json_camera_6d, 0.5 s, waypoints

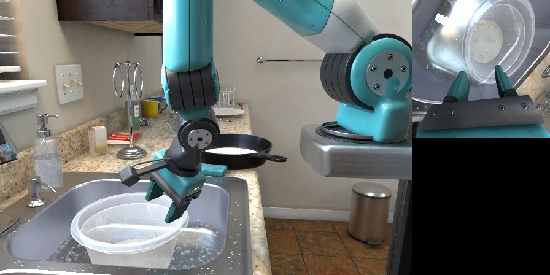R -81 129 637, -35 79 51, -67 -59 45, 51. Camera 501, 0 -97 -24
{"arm": {"position": [-0.081, 0.129, 0.637], "rotation": [-0.655, 0.180, -0.734, -0.669, -0.590, 0.452], "gripper": 0.051}}

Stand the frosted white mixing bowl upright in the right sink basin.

{"arm": {"position": [-0.087, 0.067, 0.619], "rotation": [-0.655, 0.182, -0.734, -0.670, -0.589, 0.452], "gripper": 0.051}}
